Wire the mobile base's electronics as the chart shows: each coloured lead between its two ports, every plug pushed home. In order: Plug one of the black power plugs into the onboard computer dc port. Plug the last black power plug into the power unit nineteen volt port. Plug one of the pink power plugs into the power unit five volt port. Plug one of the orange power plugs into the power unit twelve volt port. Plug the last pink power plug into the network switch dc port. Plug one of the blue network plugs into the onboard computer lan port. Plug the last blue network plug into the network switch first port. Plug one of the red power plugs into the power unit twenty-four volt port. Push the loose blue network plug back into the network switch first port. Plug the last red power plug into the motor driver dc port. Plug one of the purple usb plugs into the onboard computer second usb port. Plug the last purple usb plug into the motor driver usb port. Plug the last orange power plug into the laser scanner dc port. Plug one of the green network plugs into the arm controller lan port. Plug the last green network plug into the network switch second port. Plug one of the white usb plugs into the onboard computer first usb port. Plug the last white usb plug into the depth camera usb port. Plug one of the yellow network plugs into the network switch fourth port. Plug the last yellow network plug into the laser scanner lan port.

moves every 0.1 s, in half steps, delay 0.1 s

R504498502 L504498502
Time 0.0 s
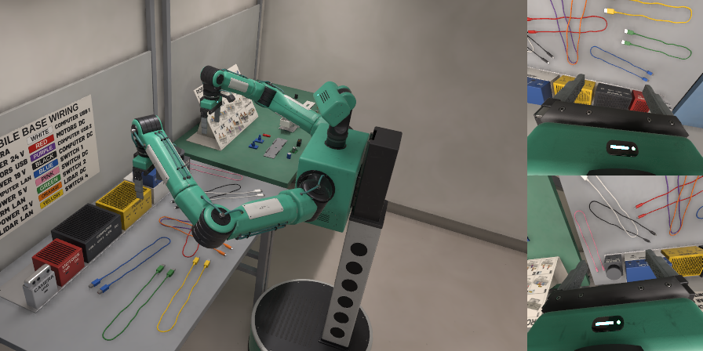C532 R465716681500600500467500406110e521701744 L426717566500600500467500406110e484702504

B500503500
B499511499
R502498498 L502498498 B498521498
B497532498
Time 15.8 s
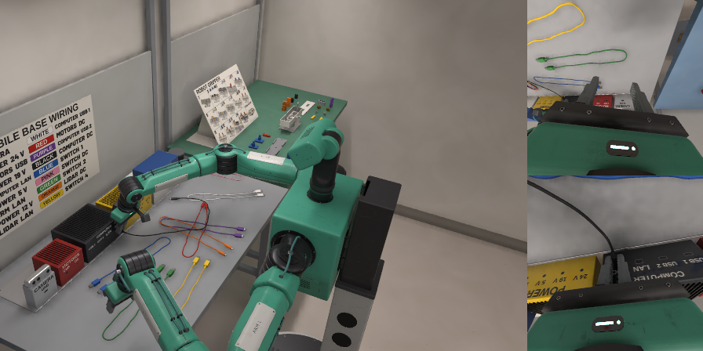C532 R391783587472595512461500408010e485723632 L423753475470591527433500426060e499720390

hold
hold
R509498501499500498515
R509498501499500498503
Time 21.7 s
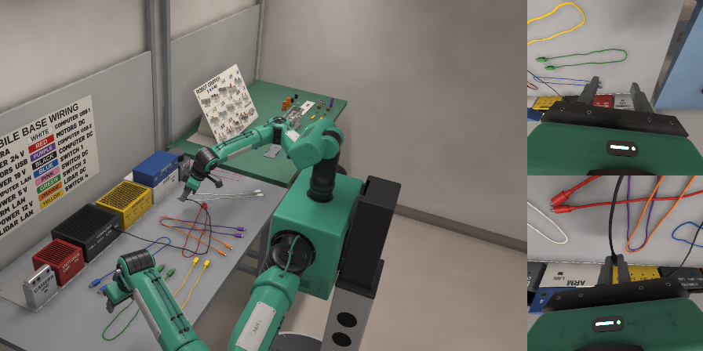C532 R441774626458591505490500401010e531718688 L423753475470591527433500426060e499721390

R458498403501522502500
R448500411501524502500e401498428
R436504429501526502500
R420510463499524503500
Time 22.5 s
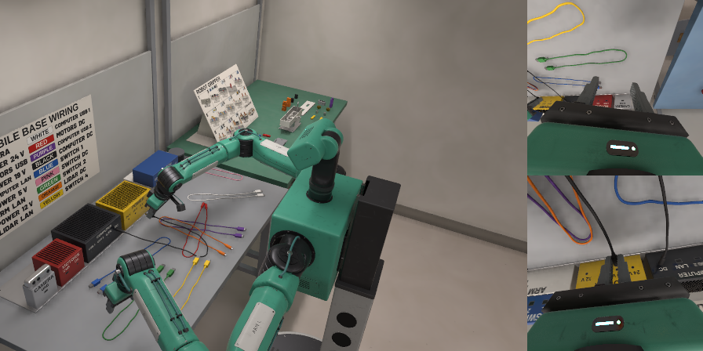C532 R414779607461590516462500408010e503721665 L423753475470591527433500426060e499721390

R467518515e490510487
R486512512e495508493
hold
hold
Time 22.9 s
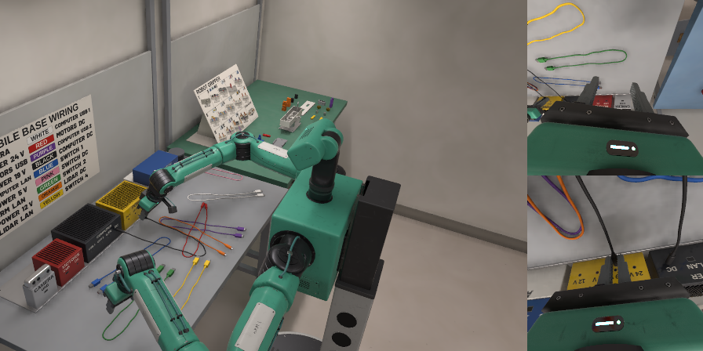C532 R408782610460590517461500408010e500723661 L423753475470591527433500426060e499721390

hold
hold
R495498509502500504500
R487500516
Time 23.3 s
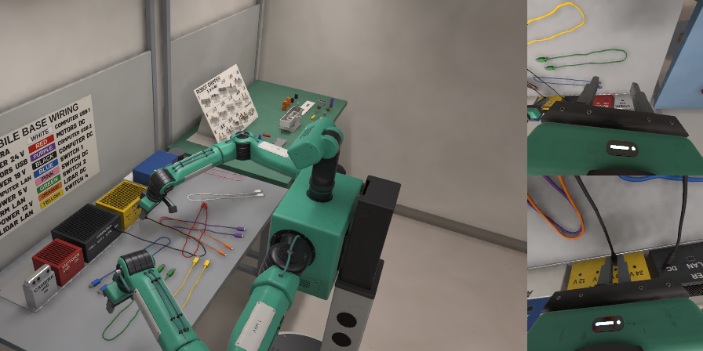C532 R408782610460590517461500408010e500723661 L423753475470591527433500426060e499720390

R487500516
R489500511501500502500
R488498507
R486498508501500502500
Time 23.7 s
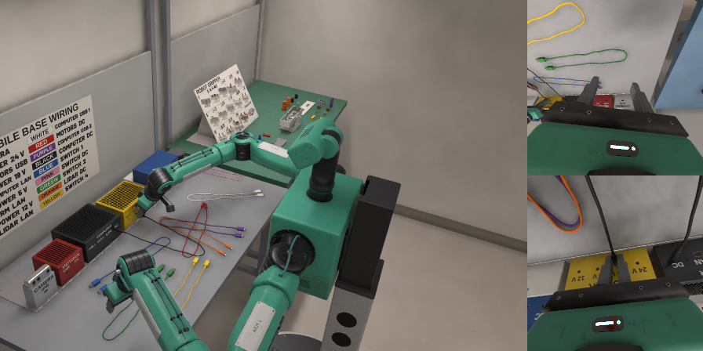C532 R405783612459589518461500408010e500724661 L423753475470591527433500426060e499720390

R484496509
R482496509500500504500
hold
hold
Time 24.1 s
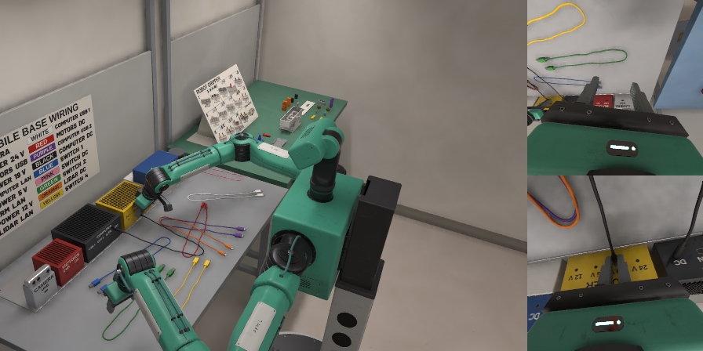C532 R402783613459589518461500408010e499724660 L424753475470591527433500426060e499720390

hold
R502496504
R509496501501500502500
hold
R508496499
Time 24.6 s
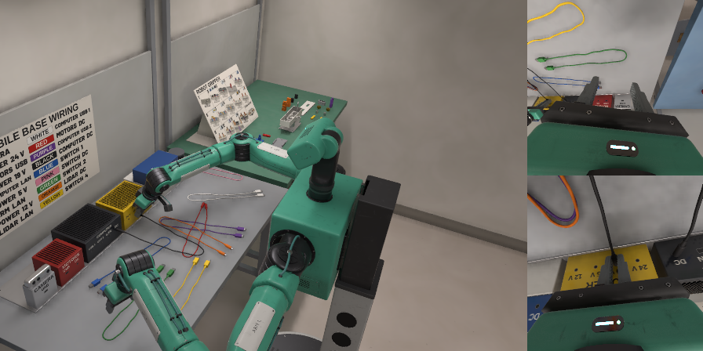C532 R402783613458589518461500408010e499724661 L423753475470591527433500426060e499720390

R508496499
hold
R508496499499500498514
R508496499499500498503
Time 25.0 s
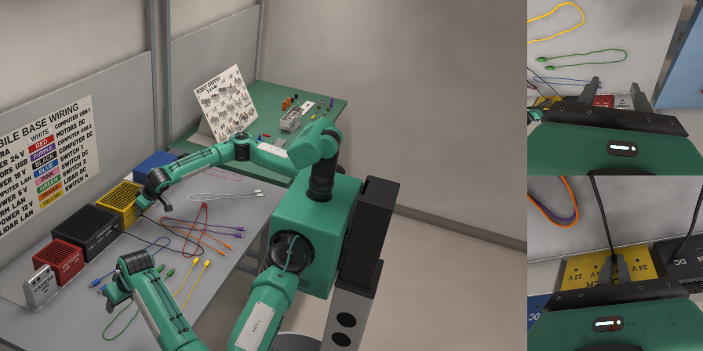C532 R402783613458589518461500408010e499724661 L423753475470591527433500426060e499720390

R508496499500500500509
R504496500
R504494500
R514478497
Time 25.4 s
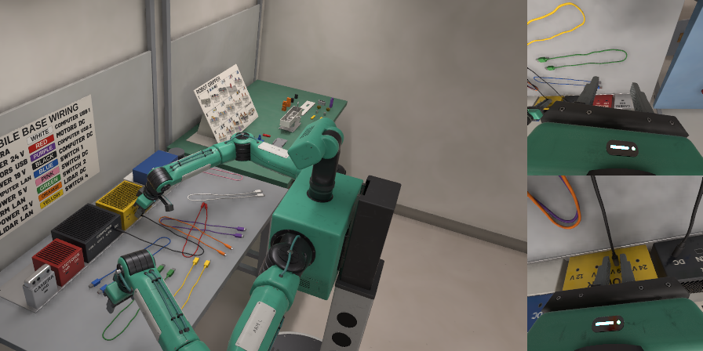C532 R404782613458589518461500408019e500724661 L424753475470591527433500426060e499720390

R526462494
R543458495499498498500e515474520
R557466503498494496500e526478532
R566482529498482496500e549490556
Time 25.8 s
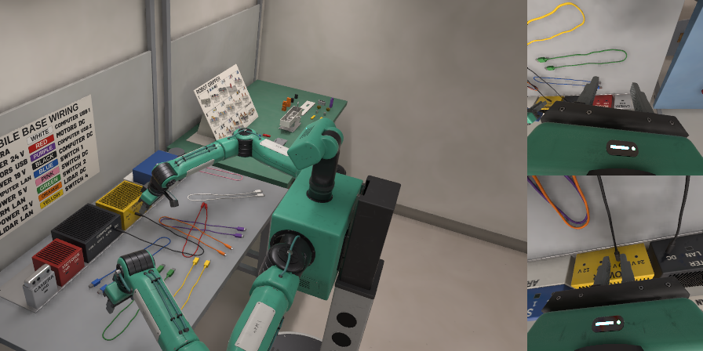C532 R410776612458589517462500407019e502721664 L424753475470591527433500426060e499720390

R572498559497472493504e568500572
R577506579498466490500e584504578
R578506580498464490500e588504572
R578506580499464492500e592504566
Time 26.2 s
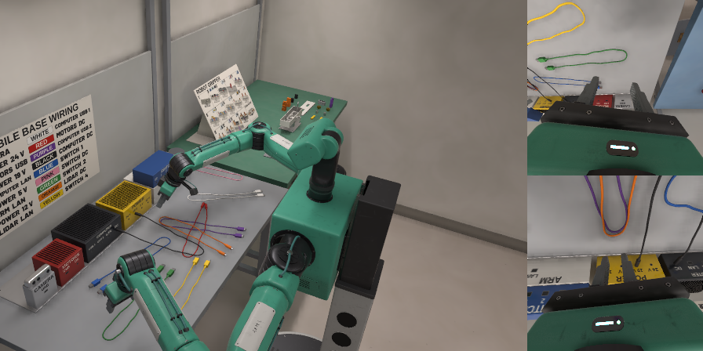C532 R424775624460591508482500402023e515719677 L424753475470591527433500426060e499720390

R576504581499466492500e593502559
R578506580498466490500e592502551
R578506580500466489500
R578508580501464491503
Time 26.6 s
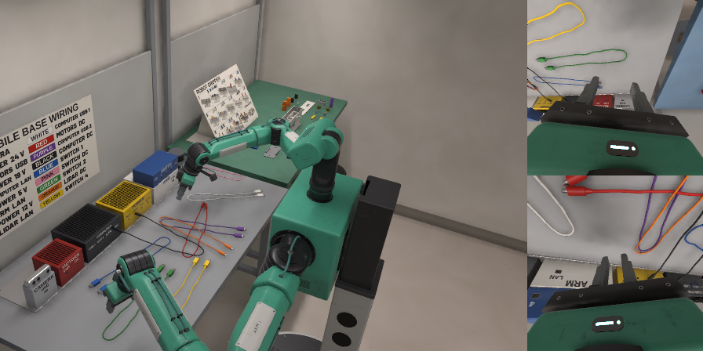C532 R440776641465594497507500400023e536720690 L424753475470591527433500426060e499721390

R578508580503464490500
R578508580503466490497
R579506582503466490500e582496521
R579504582503464492500
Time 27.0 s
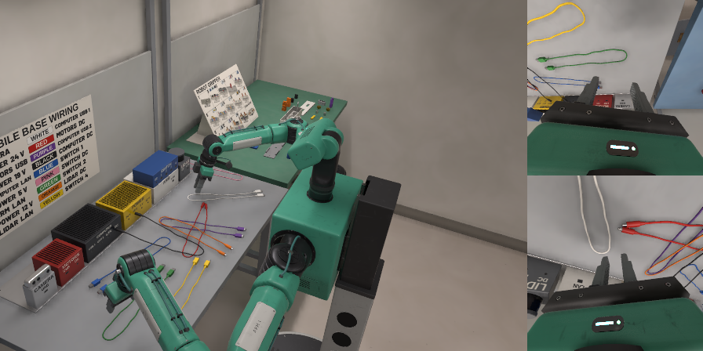C532 R456778658473596491532500405023e555721697 L424753475470591527433500426060e499721390

R577504583505464491500
R577506583505466491500
R576506581505466491500
R577504583505464491505
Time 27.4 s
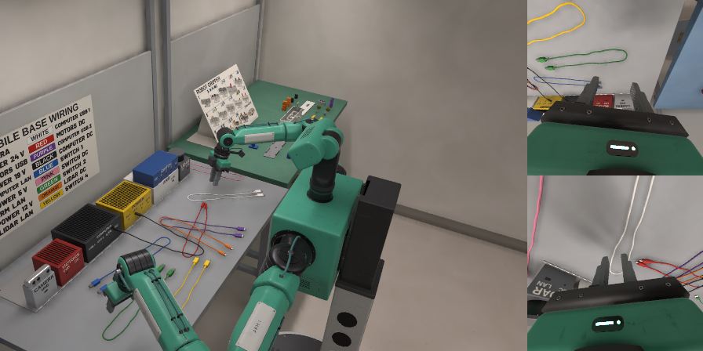C532 R472779676481597488555500417023e572721700 L424753475470591527433500426060e499721390

R576504581506464493500
R576506581506466493500e556494501
R576508581508466493500
R573506578509466494500
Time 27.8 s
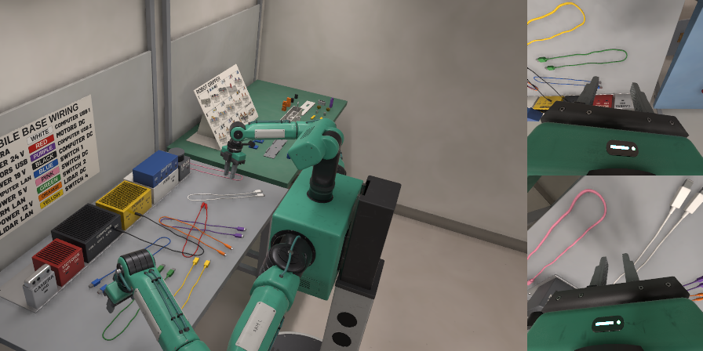C532 R488781693489599488575500433028e585721700 L424753475470591527433500426060e499721390

R571506573507468495500
R555502555505476496500
R536500535504486498503
R515500515504492498500
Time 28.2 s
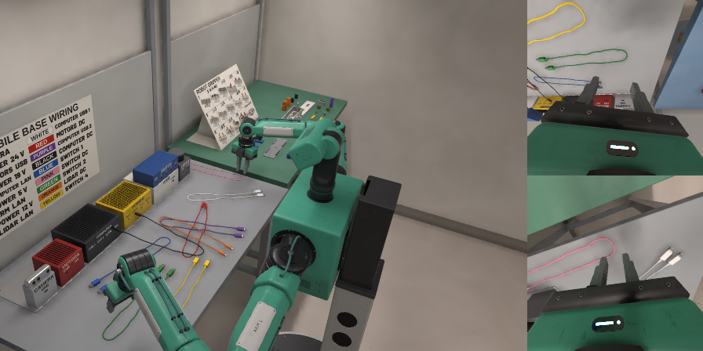C532 R501782707494599490587500450029e595721699 L424753475470591527433500426060e499721390

R506498504502498499495
hold
R502498499
hold
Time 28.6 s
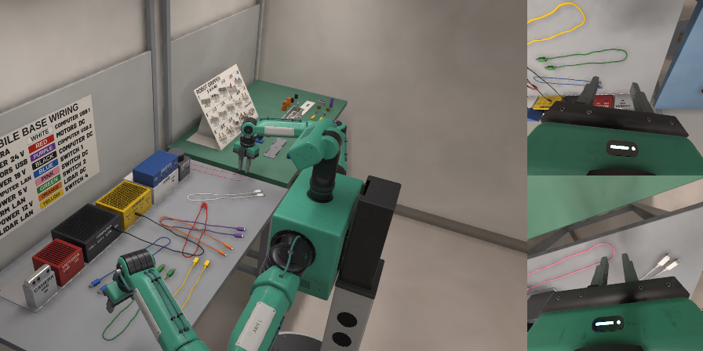C532 R502782708495599491587500451026e597721699 L424753475470591527433500426060e499721390

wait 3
R499498498
hold
R501500497
hold
hold
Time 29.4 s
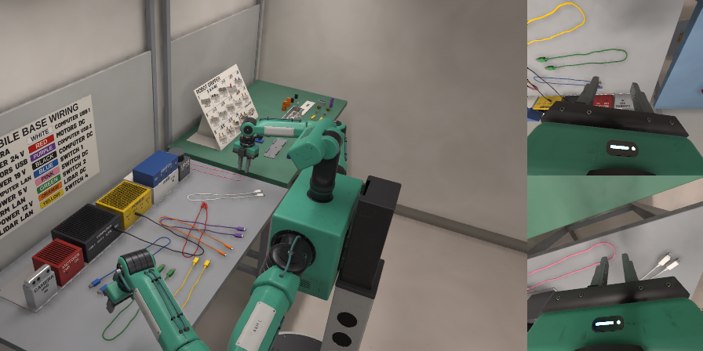C532 R501782708495599491587500451026e596721699 L424753475470591527433500426060e499721390

R499514498500500500495
R497530497500500500492
R497540497
R497538499
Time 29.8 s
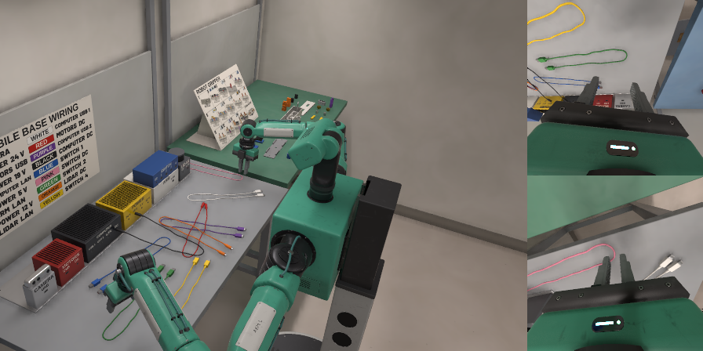C532 R501786708495599491587500451018e595721699 L424753475470591527433500426060e499721390

R499530498
R501520497
R501510497
hold
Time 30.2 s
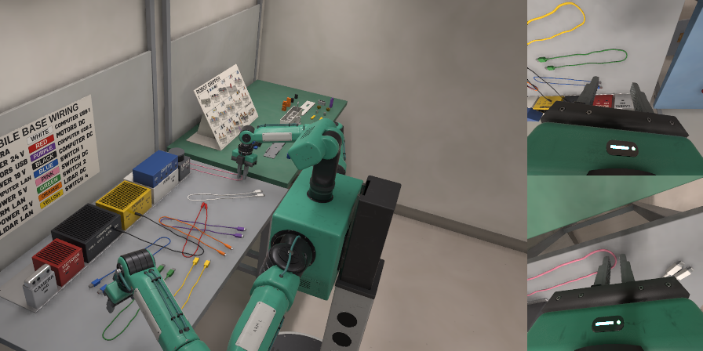C532 R500792707495599491587500451018e594722699 L424753475470591527433500426060e499721390

hold
R502498499500500500482
hold
hold
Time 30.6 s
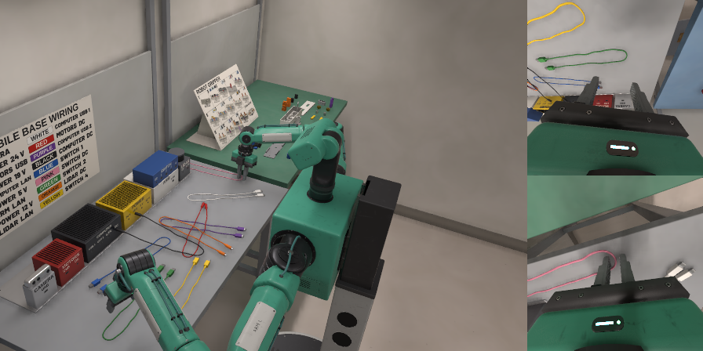C532 R500793707495599491587500451010e594723699 L424753475470591527433500426060e499721390

hold
hold
hold
R509490496
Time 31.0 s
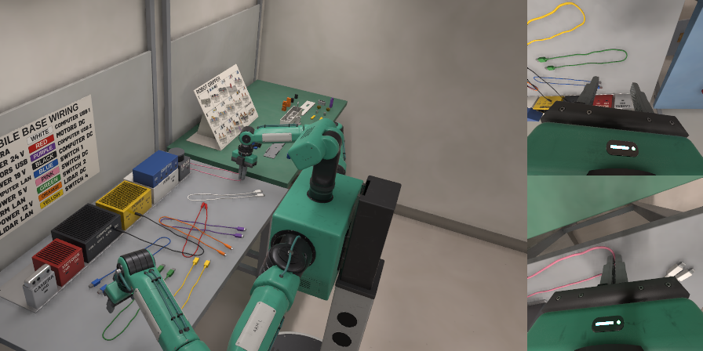C532 R500793707495599491587500451003e594723699 L424753475470591527433500426060e499721390

R522484491
R542486481
R560492473
R570496469
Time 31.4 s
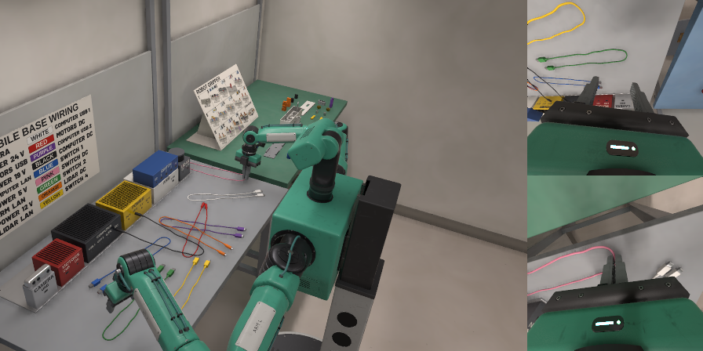C532 R506791705495600491587500451003e599722699 L424753475470591527433500426060e499721390

R571498469
R570498469
R571498467
R569498468
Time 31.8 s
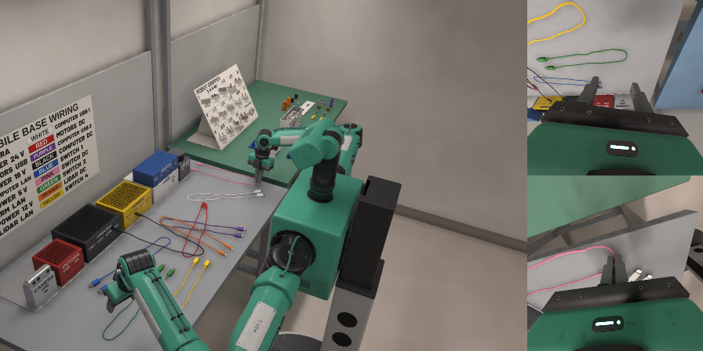C532 R523791698495600492587500451003e617720693 L424753475470591527433500426060e499721390

R568498470e563498470 Le498498501
R559498476
R546498481500498500515
R528500489500498500509
